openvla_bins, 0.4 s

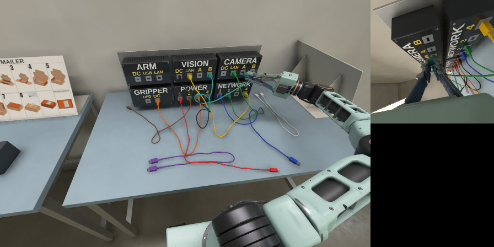R 310 -226 724, -83 -39 39, 1 71 71, 11. Base. Head -8 45. Camera 558, 0 -71 -71

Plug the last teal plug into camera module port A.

127 123 141 128 132 132 0 128 128 128 128 128
